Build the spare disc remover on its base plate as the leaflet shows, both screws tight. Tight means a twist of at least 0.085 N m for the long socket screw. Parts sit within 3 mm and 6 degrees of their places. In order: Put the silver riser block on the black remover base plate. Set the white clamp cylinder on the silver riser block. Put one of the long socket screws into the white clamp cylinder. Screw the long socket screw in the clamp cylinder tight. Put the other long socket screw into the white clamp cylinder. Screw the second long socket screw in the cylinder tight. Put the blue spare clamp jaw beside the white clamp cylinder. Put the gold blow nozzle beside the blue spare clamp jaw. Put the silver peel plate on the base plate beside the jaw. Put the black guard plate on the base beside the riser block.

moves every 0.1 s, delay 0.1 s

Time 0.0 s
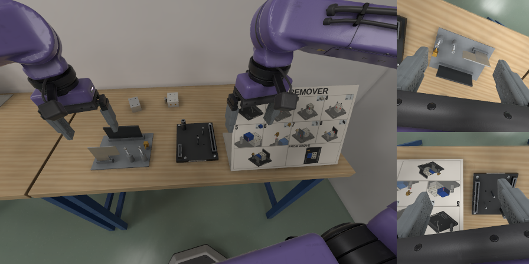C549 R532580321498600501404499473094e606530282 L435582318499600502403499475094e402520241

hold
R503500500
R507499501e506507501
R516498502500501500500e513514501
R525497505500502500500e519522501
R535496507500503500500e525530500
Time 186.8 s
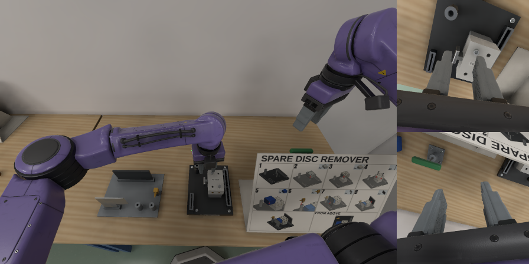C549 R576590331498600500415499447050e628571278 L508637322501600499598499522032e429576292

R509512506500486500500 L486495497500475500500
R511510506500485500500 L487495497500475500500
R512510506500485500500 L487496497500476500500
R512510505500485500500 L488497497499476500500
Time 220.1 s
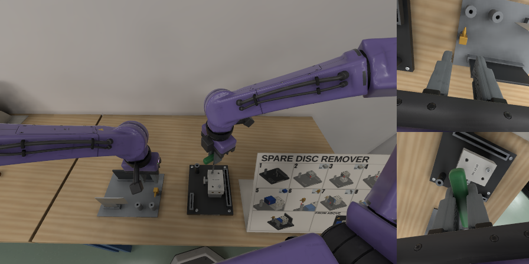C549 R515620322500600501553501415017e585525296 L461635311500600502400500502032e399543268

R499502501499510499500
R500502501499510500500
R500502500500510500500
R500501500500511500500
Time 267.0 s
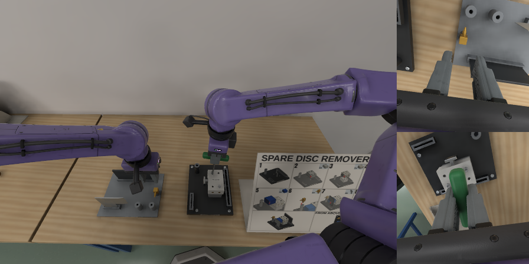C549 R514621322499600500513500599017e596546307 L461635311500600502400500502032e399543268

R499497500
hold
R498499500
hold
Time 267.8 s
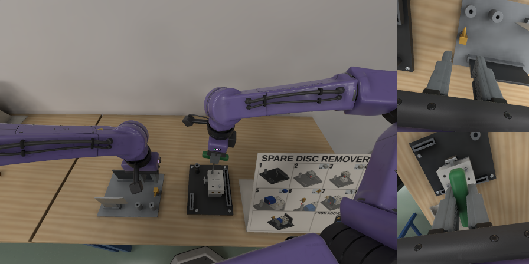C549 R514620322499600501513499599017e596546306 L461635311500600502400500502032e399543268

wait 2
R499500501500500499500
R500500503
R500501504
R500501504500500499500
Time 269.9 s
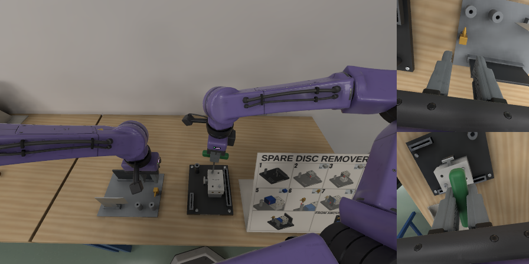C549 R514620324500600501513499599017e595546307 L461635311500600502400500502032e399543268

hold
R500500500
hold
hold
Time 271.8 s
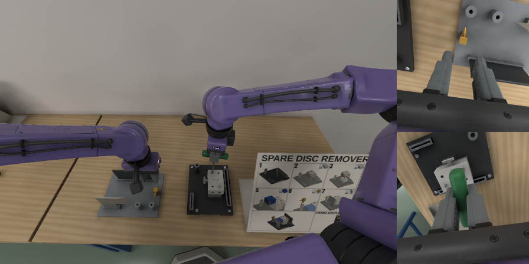C549 R514620324500600501513499599017e595546307 L461635311500600502400500502032e399543268

hold
R500501500
hold
R500502500
R499502499501500499500
hold
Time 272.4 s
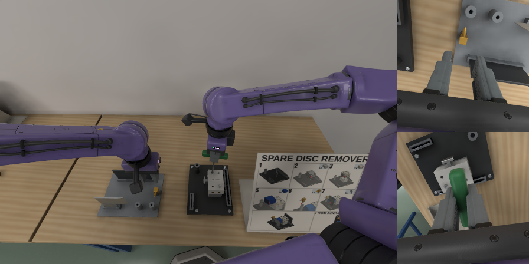C549 R514620324500600501513499599017e595546307 L461635311500600502400500502032e399543268

R500500500500500500500
R501500501
hold
hold
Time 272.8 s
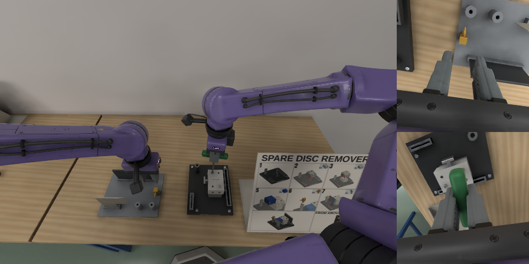C549 R514620324500600500513500599017e595546307 L461635311500600502400500502032e399543268

hold
hold
hold
R499501500501503499500
R499501500501507499500
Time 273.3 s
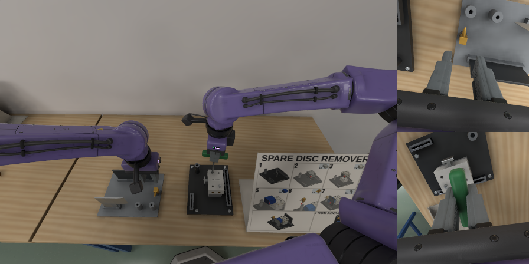C549 R514620324500600501513499599017e595546307 L461635311500600502400500502032e399543268

R501502500501510500500
R500502501500512500500
R500502501500512500500
R500502501500512500500
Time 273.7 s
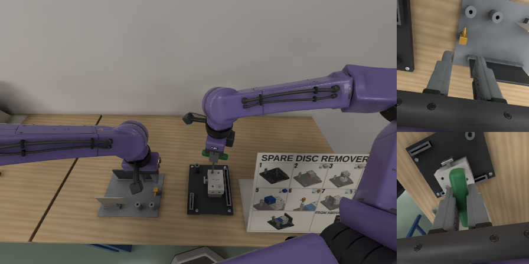C549 R514621324500600501525499597017e594544307 L461635311500600502400500502032e399543268

R500502501500512500500
R500502500501512500500
R500502499501512500500
R500502500501512500500
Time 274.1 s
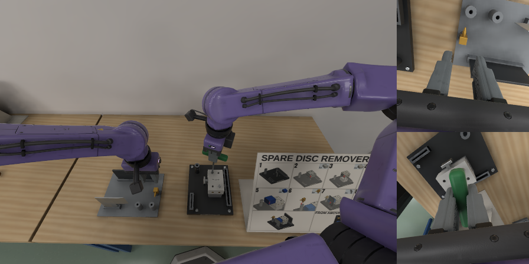C549 R514621324501600501536499593017e594543307 L461635311500600502400500502032e399543268

R500502501500512500500
R500502500500512500500
R500502500500512500500
R500502501500512500500
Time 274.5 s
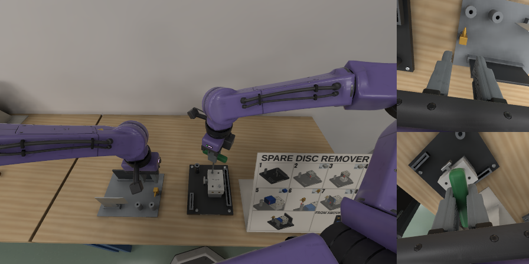C549 R514621324501600501550499586017e593541306 L461635311500600502400500502032e399543268

R500502500500512500500
R500502500500512500500
R500502501500512500500
R500502500500512500500
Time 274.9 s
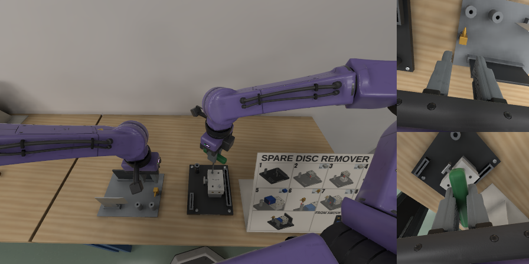C549 R514621324501600501562498579017e592539305 L461635311500600502400500502032e399543268

R500502500500512500500
R500501499501512500500
R500500501500512500500
R500501500500512500500
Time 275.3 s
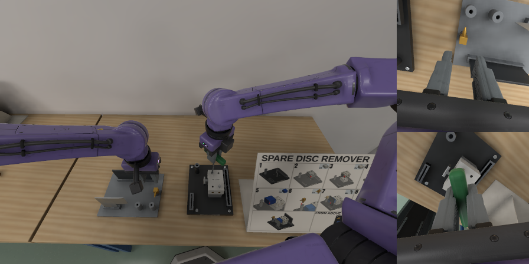C549 R514621324501600501571499570017e592538304 L461635311500600502400500502032e399543268

R500501500500512500500
R500502499501512500500
R500503500500512500500
R500503500500512500500
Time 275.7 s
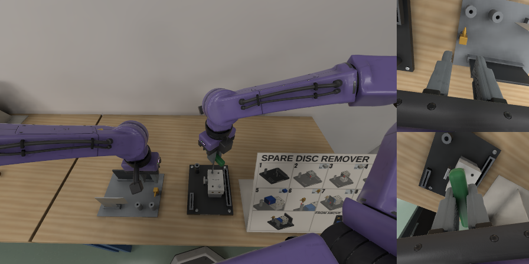C549 R514621324501600501581498558017e591536303 L461635311500600502400500502032e399543268

R500502500500512500500
R500500501500499500500
hold
hold
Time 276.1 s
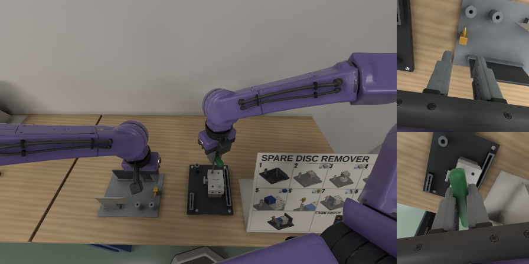C549 R514621324501600501585498552017e590536303 L461635311500600502400500502032e399543268

hold
R500500500
hold
hold
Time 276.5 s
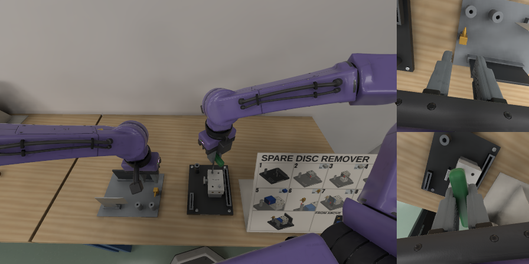C549 R514621324501600501584498555017e590536303 L461635311500600502400500502032e399543268

R500501501500501500500
R500502501
R500502501500502500500
hold
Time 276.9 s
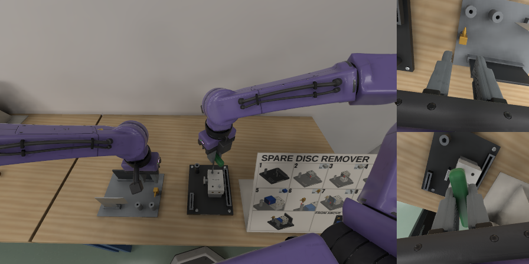C549 R514621324501600501584499554017e590536303 L461635311500600502400500502032e399543268

R500502500501502500500
hold
R500501500501502500500
hold
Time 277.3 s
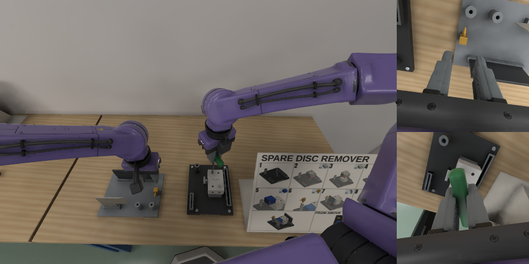C549 R514621324502600501585498553017e590535303 L461635311500600502400500502032e399543268

R500502501500502500500
hold
hold
R500502500501501500500
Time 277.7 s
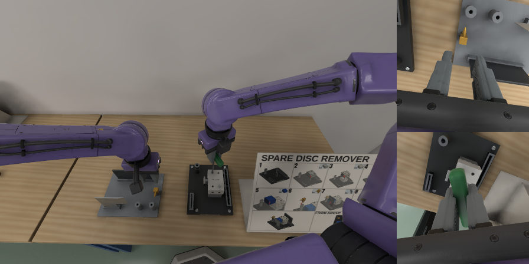C549 R514621324502600501586498551017e590535303 L461635311500600502400500502032e399543268

R500502500501502500500
hold
R500501501500502500500
R500500500500500500500
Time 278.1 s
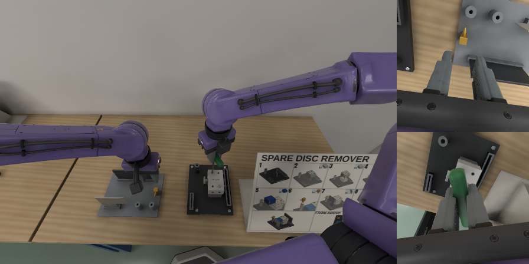C549 R514621324502600501587498550017e590535303 L461635311500600502400500502032e399543268

hold
R500500500
hold
hold
R500499500
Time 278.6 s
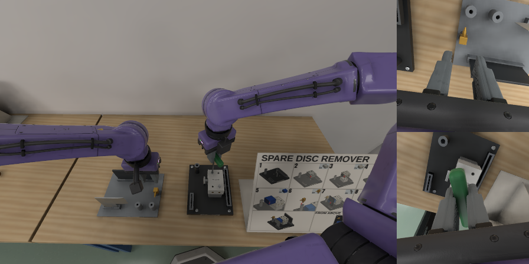C549 R514621324502600501586498550017e590535303 L461635311500600502400500502032e399543268

R500498501
R500497501500499500500
R500495501
R500492500501498500500
R500489499
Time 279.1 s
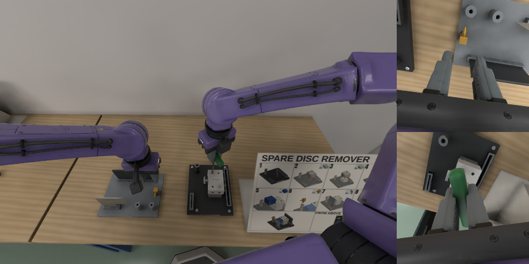C549 R514621324502600500586499551017e590535302 L461635311500600502400500502032e399543268

R500488497
R501491494
R503495492
R505498490
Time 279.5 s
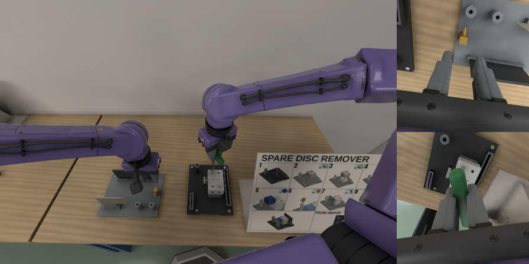C549 R514617323502600502585498552017e591534301 L461635311500600502400500502032e399543268

R506500488
R507501486
R508501485
R508502485
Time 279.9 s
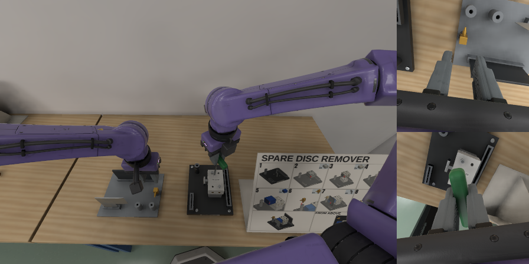C549 R517617318501600501585498552017e594533299 L461635311500600502400500502032e399543268

R507501485
R506500485
R506499486500499500500
R505500488
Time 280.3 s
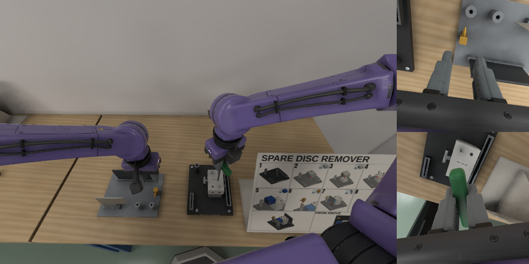C549 R519617313501600502585498552017e597533296 L461635311500600502400500502032e399543268

R504502491
R503503495499500500500
R501504498
R500504499
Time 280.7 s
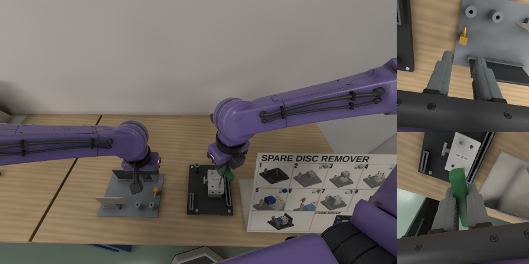C549 R520618311501600501585498553017e598534296 L461635311500600502400500502032e399543268

R500504499
hold
hold
hold
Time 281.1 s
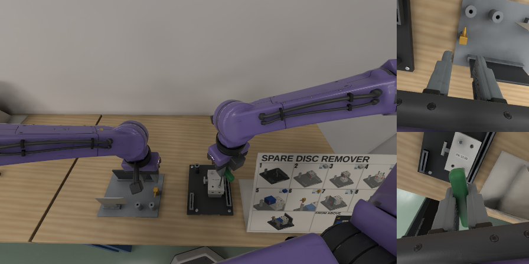C549 R520619311501600501585498553017e598534296 L461635311500600502400500502032e399543268

R500500500
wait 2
R500501500
hold
R499501500
R499501499
R499501499
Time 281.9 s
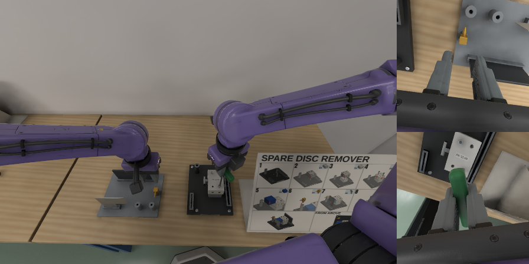C549 R520620311501600501585498553017e597534296 L461635311500600502400500502032e399543268

hold
R500501500
hold
R500501501
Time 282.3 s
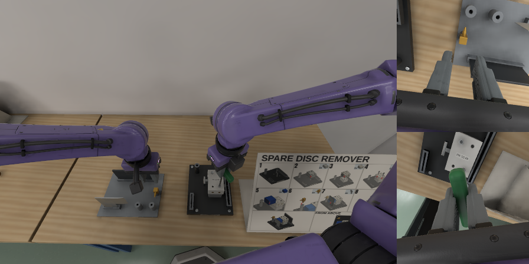C549 R520620311501600501585498553017e597534297 L461635311500600502400500502032e399543268

R500501500
R500502500
R500502500
R500502500
hold
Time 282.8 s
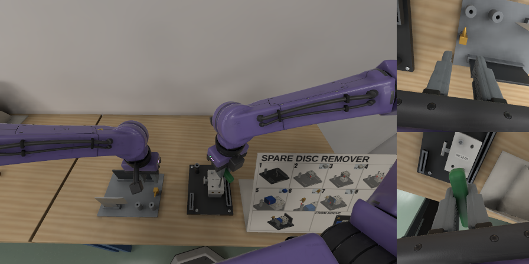C549 R520621311502600501585498553017e597534297 L461635311500600502400500502032e399543268

R500500500
hold
hold
hold
hold
